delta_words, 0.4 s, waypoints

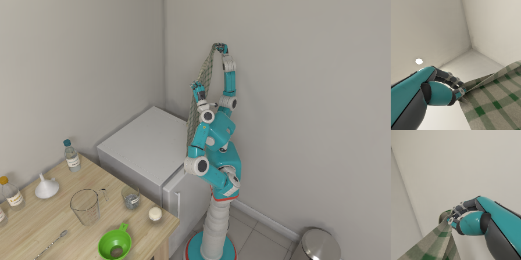R 151 691 1484, -75 2 66, 60 -39 70, 0, tips 10 29 81, 14 39 83, 3 39 82, -9 34 81, -18 35 72. L 39 693 1098, -43 -2 90, 0 100 2, 0, tips 12 -27 81, 14 -37 83, 3 -36 82, -9 -32 81, -18 -33 72. Camera 1322, 4 66 75, 100 -5 0

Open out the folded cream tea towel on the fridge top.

R right 25 down 46 near 7 tipnear 6 cw 4 tipright 2 close 1t500505498i499494498m500498499r500501500l500501500 L right 14 down 45 near 6 cw 11t499492497i500505498m500502499r500501500l500499500
